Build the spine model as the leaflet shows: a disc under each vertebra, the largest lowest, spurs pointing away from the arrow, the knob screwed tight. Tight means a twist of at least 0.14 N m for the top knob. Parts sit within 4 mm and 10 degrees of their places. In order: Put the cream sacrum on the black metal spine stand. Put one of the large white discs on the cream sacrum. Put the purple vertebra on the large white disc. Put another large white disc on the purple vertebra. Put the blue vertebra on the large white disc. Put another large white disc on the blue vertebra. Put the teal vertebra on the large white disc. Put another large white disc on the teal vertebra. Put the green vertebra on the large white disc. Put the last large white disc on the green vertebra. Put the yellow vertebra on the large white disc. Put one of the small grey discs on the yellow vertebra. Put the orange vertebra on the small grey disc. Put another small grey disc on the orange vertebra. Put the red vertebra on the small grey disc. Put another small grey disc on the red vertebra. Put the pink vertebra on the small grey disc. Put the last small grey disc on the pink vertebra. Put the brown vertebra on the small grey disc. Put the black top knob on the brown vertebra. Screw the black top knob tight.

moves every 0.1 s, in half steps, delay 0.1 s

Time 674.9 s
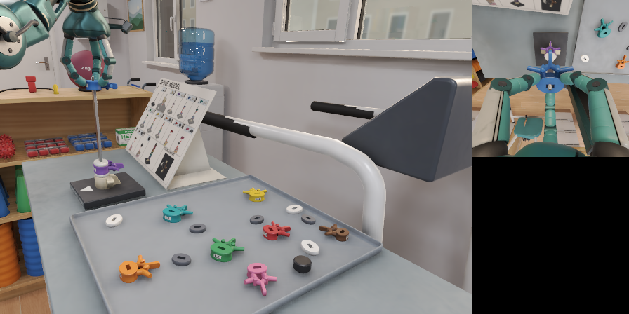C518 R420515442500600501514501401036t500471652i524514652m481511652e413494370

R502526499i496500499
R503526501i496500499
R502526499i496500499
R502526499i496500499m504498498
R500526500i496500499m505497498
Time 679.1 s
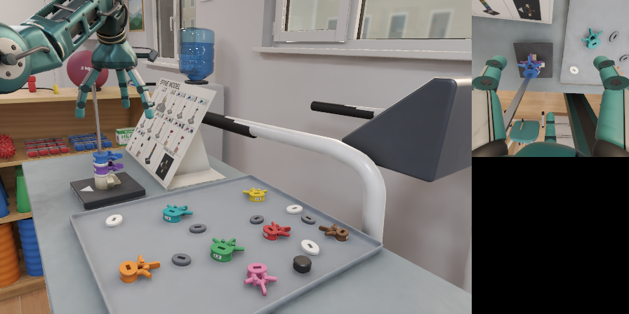C518 R437531435500600501514501401148t500415653i573542652m427542652e420501361

R524532472500508500500t500510500i491495500m509495500
R530554456500512500500t500512500i490494500m511494500
R521568449500514500500t500510500i490494500m510494500
R506574448500514500500t500507500i490494500m510494500
R498578449500514500500t500505500i490494500m510494500
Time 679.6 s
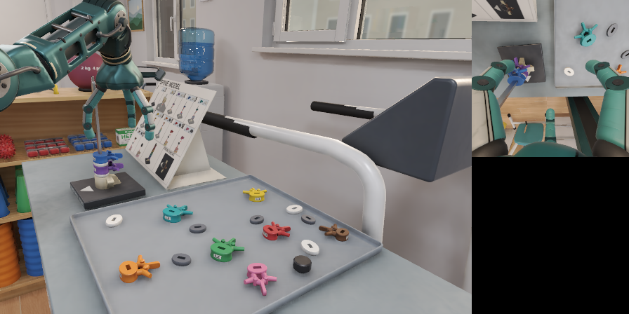C518 R442543426500600501505501400124t500429653i561535653m440535652e419507352

R496578450500516500500t500505500i490494500m510494500
R498578449500516500500t500506500i490494500m510494500
R499578451500516500500t500508500i490494500m510494500
R499578453500514500500t500509500i490494500m510494500
R499576458499512498500t500509500i490494498m510494497
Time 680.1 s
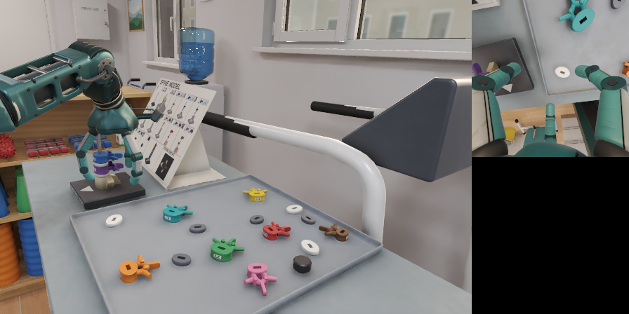C518 R441563413500600501491501400094t500439653i546526653m455526652e413515336

R500572466499510498500t500509500i490494493m510494493
R499560475500508500500t500508500i490494489m510494489
R500540483t500509500i489494486m511494487
R499522492500502500500t500512494i492495490m504498493
R500510496t500512490i497498495m503498495
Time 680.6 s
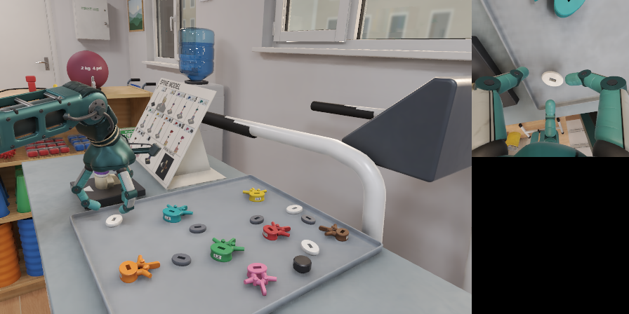C518 R441578406500600500484500401059t500452653i529517640m471517640e410518328

Rt500512487i498499499m502499498
Rt500511489i499499499m500500499
Rt500506499i496498498m503498498
Rt500495504i500500499m501499499
Rt500497500
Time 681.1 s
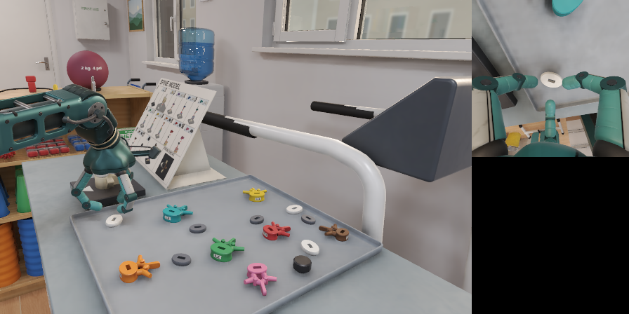C518 R441579405500600500483500401044t500469640i525514636m473515637e410518328

Rt500502495i501501501
Rt500503497i498499500m502499500
Rt500504497i500500501m500500501
R500504500t500501498i498499499m502499499
R501512502500502500500t500500498i501501500m499500500
R499520503t500501499
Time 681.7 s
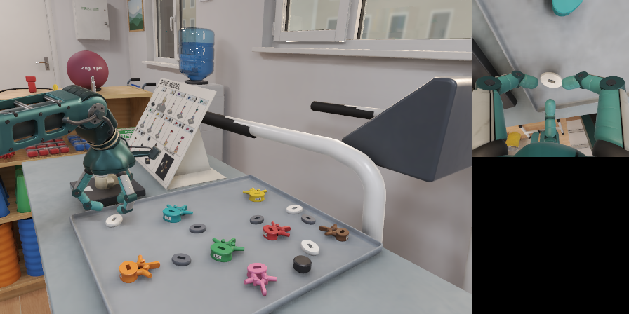C518 R441580405500600500483500401042t500469637i525514636m475514636e410518328

R498526501
R500528500
R500526500
R500518500
R500510500
